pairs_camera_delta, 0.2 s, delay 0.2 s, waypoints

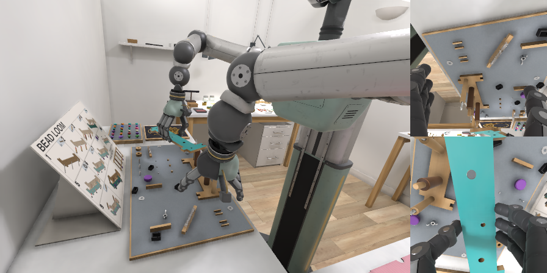R -128 -3 789, -14 94 31, -73 11 -68, 44, tips 0 -31 145, 23 30 146, 0 30 146, -23 31 146. L 15 133 507, -12 69 71, -99 -5 -11, 126, tips 0 76 145, 23 -74 147, 0 -74 147, -23 -74 147. Camera 456, 9 -93 -37

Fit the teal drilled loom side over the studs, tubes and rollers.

R: position x=+8 y=+1 z=-3 rotation rx=+1.4 ry=-17.8 rz=-7.1 grip=-15 thumb thumb_x=+0 thumb_y=+10 thumb_z=-2 index index_x=+0 index_y=-6 index_z=-1 middle middle_x=+0 middle_y=-6 middle_z=-1 ring ring_x=+0 ring_y=-6 ring_z=-1 | L: position x=+0 y=+0 z=+0 rotation rx=-0.1 ry=-0.2 rz=+0.1
